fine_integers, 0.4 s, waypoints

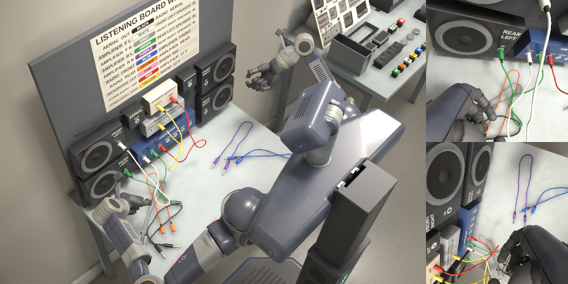R 477 -239 380, 38 92 -10, 9 -14 -99, 12, tips 17 27 107, 17 66 108, 6 43 74, -10 40 66, -21 39 60. L 456 258 179, -31 -77 -55, -84 -5 55, 12, tips 17 -28 106, 17 -67 108, 7 -43 74, -10 -40 66, -21 -39 59. Base. Camera -272 718 1571, 42 -45 -79, -71 -70 2
47727,-23943,38042,-16718,2195,-3987,1239,1748,2741,10666,1726,6618,10819,623,4343,7387,-967,4023,6589,-2096,3942,5959,45561,25772,17911,17639,-12604,2726,1202,1736,-2801,10604,1720,-6674,10813,664,-4331,7402,-960,-3972,6640,-2099,-3869,5938,0,0,0

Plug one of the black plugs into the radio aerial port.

47752,-23980,38058,-16710,2194,-3990,1191,1762,2812,10718,1717,6588,10815,621,4321,7378,-970,4024,6517,-2156,3954,5894,41482,26981,14149,15297,-17515,2154,1251,1741,-2793,10605,1724,-6726,10797,664,-4369,7346,-967,-3973,6656,-2069,-3872,5938,-2,0,0
